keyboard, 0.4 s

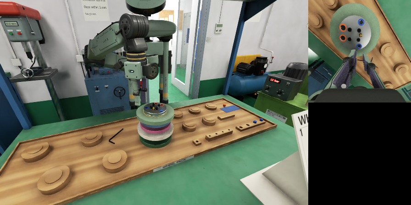R -60 232 481, 0 100 0, -33 0 -94, 18. Base. Camera 418, -1 45 89, 100 1 0

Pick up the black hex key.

> a51 f43 w1 q35
